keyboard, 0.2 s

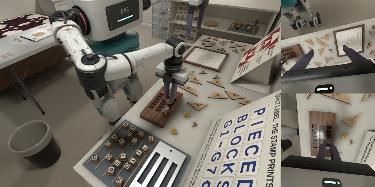R 112 520 529, 0 100 0, 80 0 -60, 18. L 286 350 904, 0 100 0, 63 0 77, 128. Base. Camera 1387, -3 67 74, 100 4 0

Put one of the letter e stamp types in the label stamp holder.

R> d1 f3 w1 q3 x6
